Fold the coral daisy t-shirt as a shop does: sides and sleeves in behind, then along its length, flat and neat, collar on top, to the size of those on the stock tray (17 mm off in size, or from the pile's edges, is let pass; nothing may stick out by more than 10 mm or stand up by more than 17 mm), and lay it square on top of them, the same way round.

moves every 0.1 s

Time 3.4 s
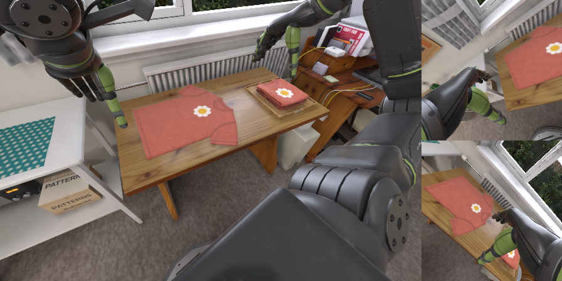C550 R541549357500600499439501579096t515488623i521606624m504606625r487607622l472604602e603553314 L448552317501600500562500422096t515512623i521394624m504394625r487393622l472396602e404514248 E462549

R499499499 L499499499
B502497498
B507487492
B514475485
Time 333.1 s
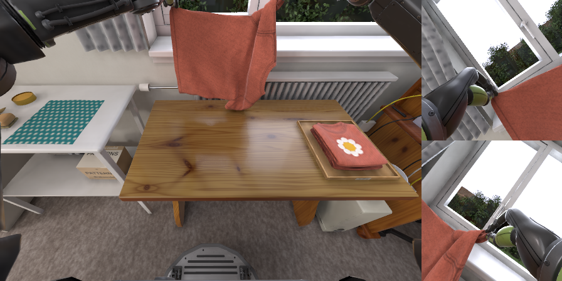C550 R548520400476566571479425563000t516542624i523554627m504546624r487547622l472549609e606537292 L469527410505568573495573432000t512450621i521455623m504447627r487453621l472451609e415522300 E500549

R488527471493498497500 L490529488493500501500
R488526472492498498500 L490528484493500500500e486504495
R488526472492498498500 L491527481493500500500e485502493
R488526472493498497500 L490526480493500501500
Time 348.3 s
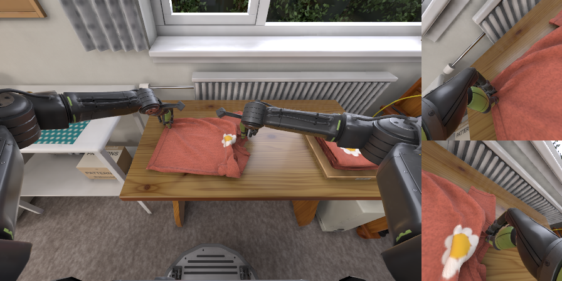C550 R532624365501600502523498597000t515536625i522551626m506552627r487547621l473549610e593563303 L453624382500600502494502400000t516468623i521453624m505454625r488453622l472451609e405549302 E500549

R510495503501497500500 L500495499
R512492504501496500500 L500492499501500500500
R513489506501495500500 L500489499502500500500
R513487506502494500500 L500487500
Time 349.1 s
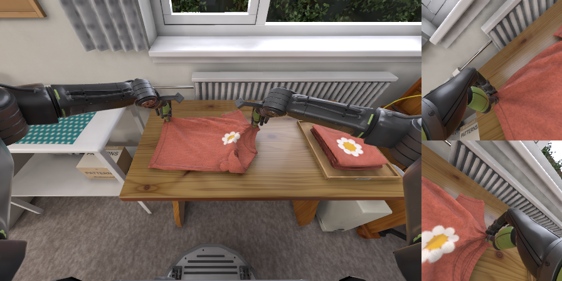C550 R542615371500600506507494600000t516536625i522551626m506552627r487547621l473549610e602558297 L452615382500600506496506400000t516468623i521453624m505454625r488453622l472451609e403545300 E500549

R510474511504494500500 L500474501504499500500
R509469512505495500500 L501469502505499500500
R508464513506495500500e505485497 L500464503506498499500
R507460513507495500500e504485497 L500460503507498500500
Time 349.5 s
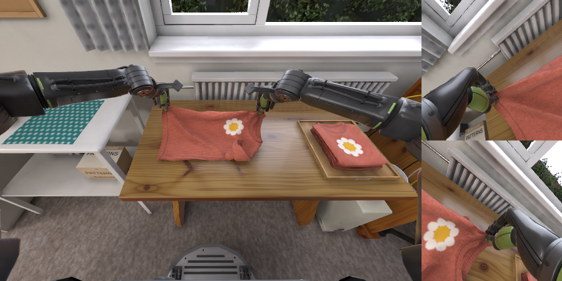C550 R546600378499599515498485599000t516536625i522551626m506552627r487547621l473549610e605553295 L453600384500599515498515401000t516468623i521453624m505454625r488453622l472451609e401539298 E500549

R506457514507495500500e502486498 L500457504507499500500
R506455515507495501500e501484498 L500455506506499500500
R505454515507495501500 L500455507506498500500e502484496
R504455513507496500500 L500456506506498500500e503483497
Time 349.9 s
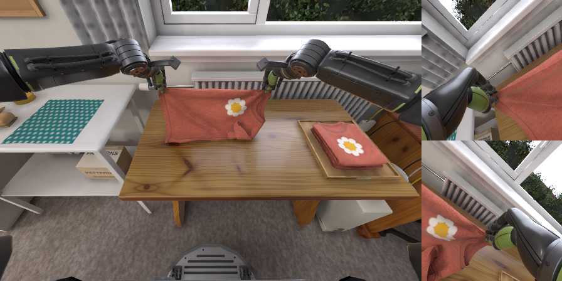C550 R548580386497597525491475596000t516537625i522551626m506552627r487547621l473549610e606546294 L453580387500597524501524403000t516468623i521453624m505454625r488453622l472451609e401532296 E500549

R502454513507497500500 L500455507507499500500e503483497
R502460512506497500500 L500461506506500500500e503488497
R501460512507497501500 L500461508507500500500e504489498
R501462511507498501500 L499462508507500500500e505489499
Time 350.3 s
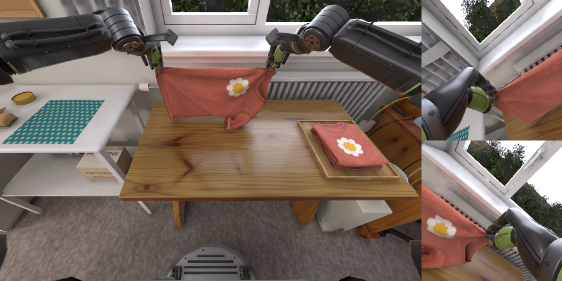C550 R549563392495594534487466593000t516537625i522552626m506552627r487547621l473549610e605540294 L453563392499594534501534406000t516468623i521453625m505454625r488453622l472451609e402526294 E500549

R501463511506499501500 L500462508506500500500
R501463511506499501500 L500464509506500500500
R501466510506498501500 L499467509506500500500
R501468508506498501500 L500468509505500500500
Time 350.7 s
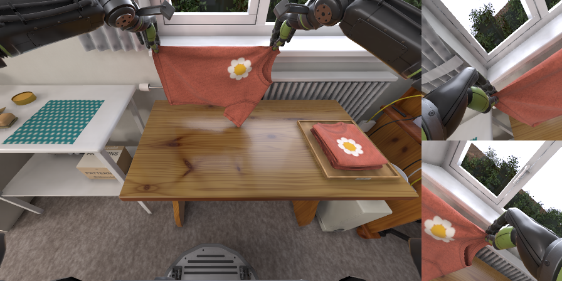C550 R549549397493591540485459590000t516537625i522552626m506552627r487547621l473549610e602536296 L453550396499591541501541409000t516467623i521453625m505454625r488453622l472451609e404522294 E500549

R501471507505499501500 L500471508505500500500
R501473507505499500500 L500474507505500500500e508492501
R500475506504499500500 L499476507504500500500i497523487
R500479505504499500500 L499478506504500500500
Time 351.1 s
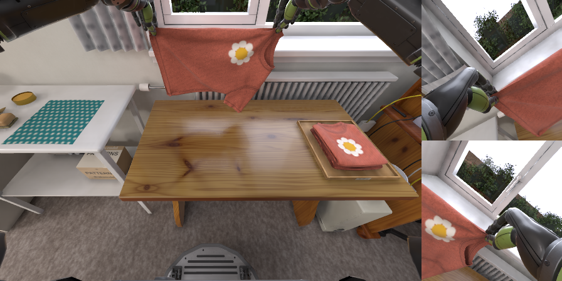C550 R549538401491588546484453587000t516537625i522552626m506552627r487547621l473549610e599533297 L453538400499588547501547412000t516467623i521453625m505454625r488453622l472451609e408518294 E500549

R500483504 L500483505503500500500
R500486502502500501500 L500486504502500500500t505460479
R500491500502500501500 L499491501
L499496499501500500500
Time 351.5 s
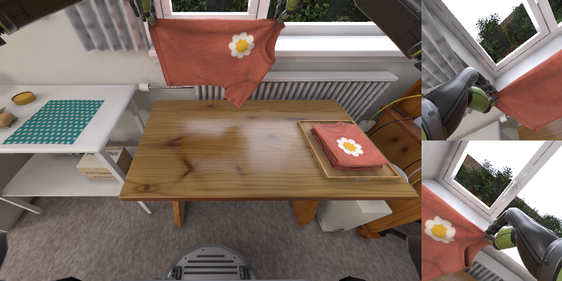C550 R549532402490587549484450585000t517537625i522552626m506552627r487547621l473549610e597531298 L453532402499587549501549413000t516467623i521453625m505454625r488453622l472451609e410517295 E500549

R500498499
hold
hold
hold
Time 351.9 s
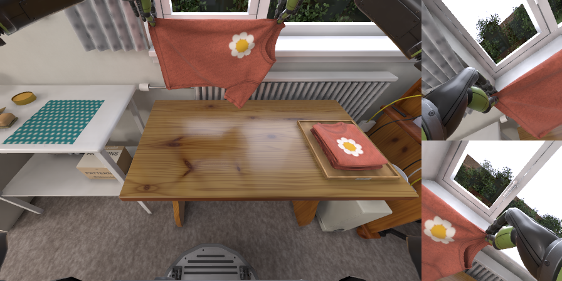C550 R549532402490586549484450585000t517537625i522552626m506552627r487547621l473549610e597531298 L453532402499587550501550413000t516467623i521453625m505454625r488453622l472451609e410517295 E500549

hold
hold
hold
hold
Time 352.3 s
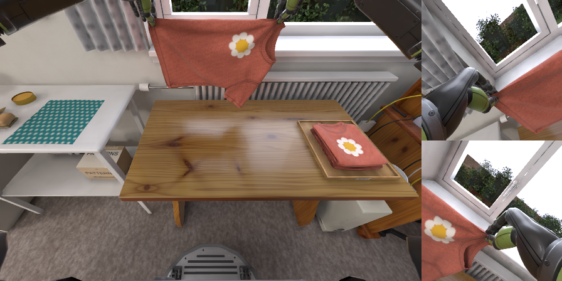C550 R549532402490586549484450585000t517537625i522552626m506552627r487547621l473549610e597531298 L453532402499587550501550413000t516467623i521453625m505454625r488453622l472451609e410517295 E500549

hold
hold
hold
hold
hold
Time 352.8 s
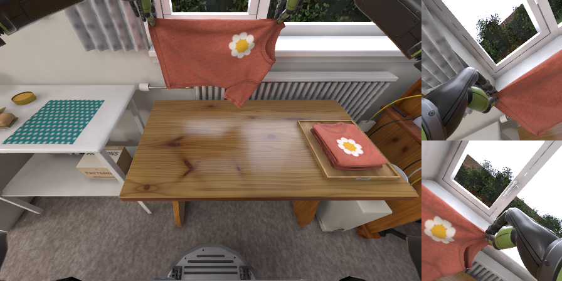C550 R549532402490586549484450585000t517537625i522552626m506552627r487547621l473549610e597531298 L453532402499587550501550413000t516467623i521453625m505454625r488453622l472451609e410517295 E500549

hold
hold
hold
hold
R500501508501500500500 L500501508502500500500
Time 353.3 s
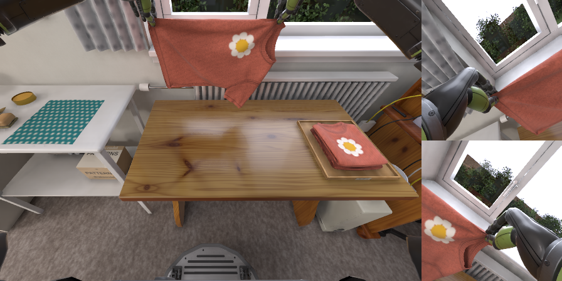C550 R549532402490586549484450585000t517537625i522552626m506552627r487547621l473549610e597531298 L453532402499587550501550413000t516467623i521453625m505454625r488453622l472451609e410517295 E500549

R500504517503500500500 L500504517503500500500
R500507521503500500500 L500507521503500500500
R501507521504500500500 L499507521504500500500
R500506517505500501500 L500508517504500500500
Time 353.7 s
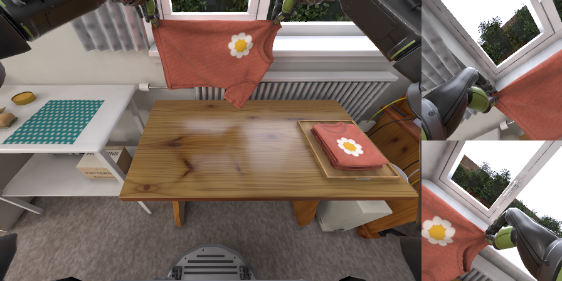C550 R549535411490584553484446583000t517537625i522552626m506552627r487547621l473549610e592534301 L452535411499584554501554416000t516467623i521453625m505454625r488453622l472451609e414521299 E500549

R500508513504500501500 L500508513504500500500e509506507
R500509508504500500500 L500509508504500500500
R500510504 L499510503503499500500
R500513498 L499513497
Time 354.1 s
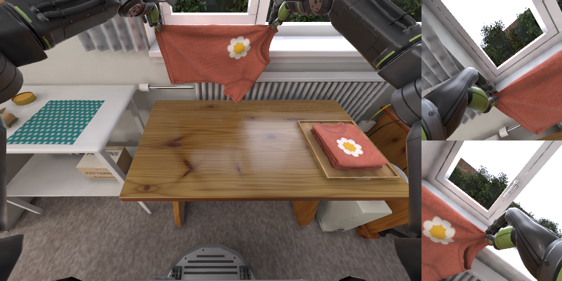C550 R549540416489582557484442580000t517537625i522552626m506553627r487547621l473549610e591537303 L453540416499582558501558418000t516467623i521453625m505454625r488453622l472451609e416524301 E500549

R499514492499501500500 L499514492499500500500
R500516485498501500500 L499515486498500500500
R499517481498500500500e516505491 L499517481498500500500
R500519477498500499500 L499519477498500500500
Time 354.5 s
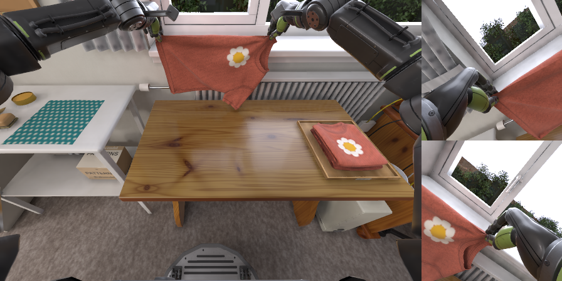C550 R549547411490583555485444581000t517537625i522552626m506553627r487547621l473549610e597540300 L453547410499583556501556417000t516467623i521453625m505454625r488453622l472451609e410526299 E500549

R500521474497500499500 L499521474497500500500e482503491
R500523472497500500500 L499522472497500500500e482503491
R499524471497499500500 L499522471497500500500e482505491
R499524471497499499500 L499524471497500500500e483507491
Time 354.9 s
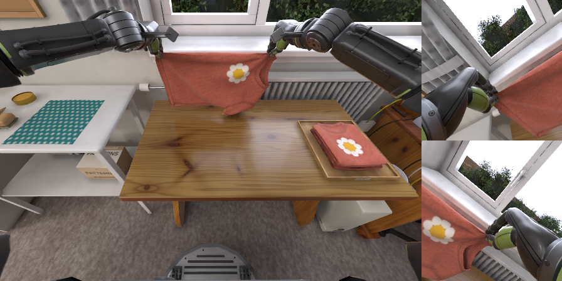C550 R549558399490585552484447583000t517537625i522552626m506553627r487547621l473549610e606544294 L453558399499585553501553415000t516467623i521453625m505454625r488453622l472451609e402528295 E500549

R499523472497500499500 L500523472497500500500e485508492
R500523474497500500500 L500523474497500500500e488507493
R500523476497500500500 L499523475497500500500e489507494
R500524476497500499500 L499523476e490509495
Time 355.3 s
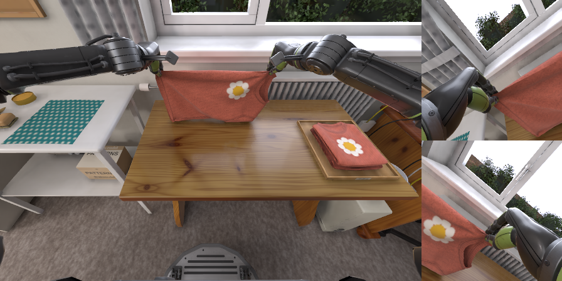C550 R550568388491587549484450585000t517537625i522552626m506552627r487547621l473549610e612548289 L453568387499587549501549413000t516467623i521453625m505454625r488453622l472451609e396531291 E500549

R499524476497500499500 L500523476498500500500e491508495
R500524476497500499500 L500524476497500500500
R500523476 L499523477497500500500
R499524476498500500500 L499523476497500500500
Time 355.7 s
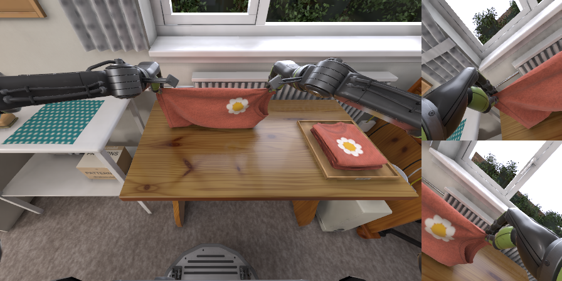C550 R550579378492588546483453587000t517537625i522552626m506552627r487547621l473549610e617552283 L453579377499589546501546411000t516467623i521453625m505454625r488453622l472451609e391535289 E500549

R500524476497500500500 L499524476
R500523477497500499500 L500524477498500500500
R499524477497499499500 L500523477497500500500e495507497
R500524477 L499523477e496507497
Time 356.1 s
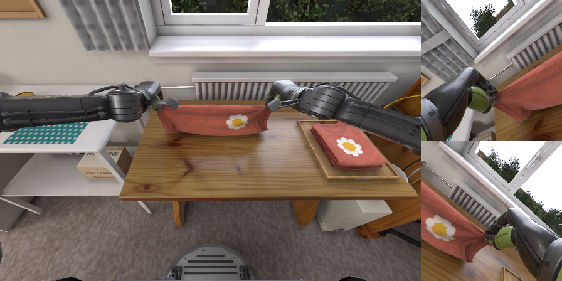C550 R550590367492590542483457589000t517537625i522552626m506552627r487547621l473549610e620556279 L453590367499590543502543410000t516467623i521453625m505454625r488453622l472451609e388539287 E500549

R500524477499500500500 L500524477
R500524477 L500524478
R500524478499500499500 L499524478
R500524479 L499524478499500500500
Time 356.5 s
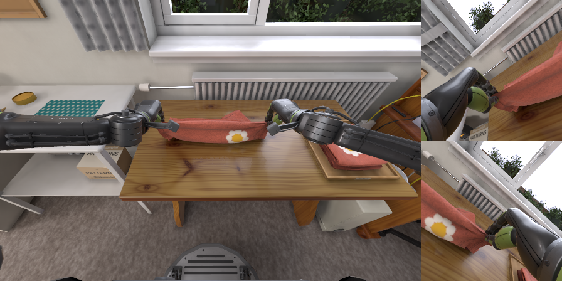C550 R550601358492591541483458589000t517537625i522552626m506552627r487547621l473549610e623561274 L453601357499591542502542409000t516467623i521453625m505454625r488453622l472451609e386545286 E500549

R500523479 L500522479
R500521479 L500520479e497510498
R500518479499500500500e504503491 L499518479e498508498
R500516479 L500516480499501500500
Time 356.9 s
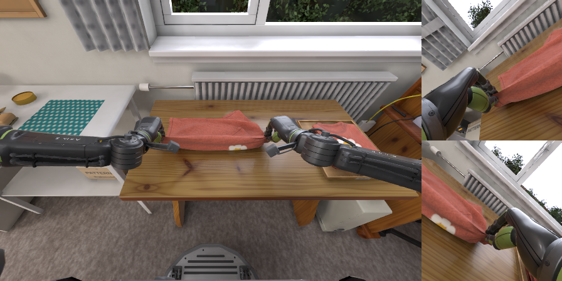C550 R550610349492591540483459590000t517537625i522552626m506552627r487547621l473549610e625564269 L453611348500591541501541409000t516467623i521453625m505454625r488453622l472451609e385550285 E500549

R500514480 L500514481499502500500
R500513480499500499500 L499513480499503500500
R500511481 L499511480499504500500
R499510481499500500500 L499510481499504500500
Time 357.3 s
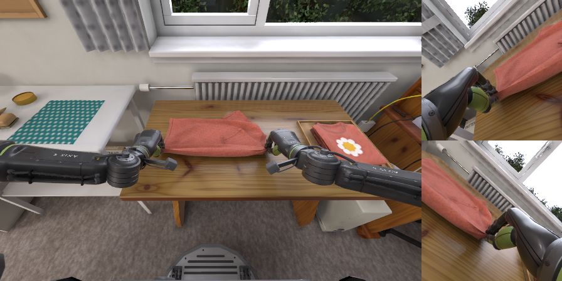C550 R550617340493592540483460590000t517537625i522552626m506552627r487547621l473549610e626566265 L453617339501592540497540408000t516467623i521453625m505454625r488453622l472451609e382554282 E500549

R499508482499500500500 L500508483499503500500
R500506483499500500500 L500505484499502500500
R500505485499500500500 L500504485499502501500e496501496
R500503486499500499500 L499504485499502501500e497501496
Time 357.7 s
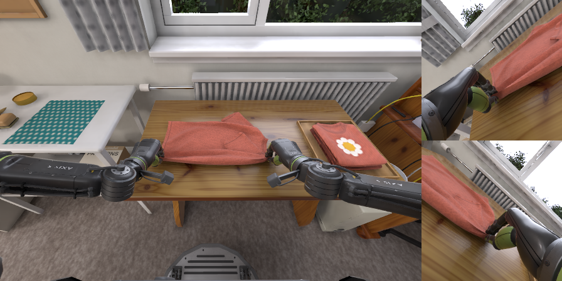C549 R550620333492592538483461590000t517537625i522552626m506552627r487547621l473549610e628567262 L454620332502592538494539408000t516467623i521453625m505454625r488453622l472451609e381556280 E500549

R500502487 L499502487e498500497
R500502488499500500500 L499502488499501500500
R500501489499500500500 L500501489499502500500
R500501493
